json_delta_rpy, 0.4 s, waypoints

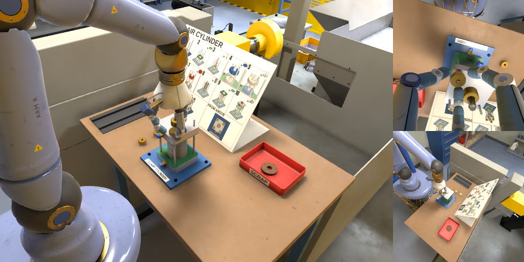R 393 31 166, 0 1 -100, 36 93 1, 35, tips 0 -26 146, 22 13 146, -22 13 146. Base. Camera 1 -407 646, 57 52 -64, 69 -72 3

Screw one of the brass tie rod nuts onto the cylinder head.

{"arm": {"position": {"x": 0.1, "y": 0.1, "z": -0.3}, "rotation": {"roll": 0.0, "pitch": 0.0, "yaw": 0.2}, "grip": 0.19, "thumb": {"thumb_x": 0.0, "thumb_y": 5.0, "thumb_z": 0.0}, "index": {"index_x": -4.0, "index_y": -2.0, "index_z": 0.0}, "middle": {"middle_x": 4.0, "middle_y": -2.0, "middle_z": 0.0}}}
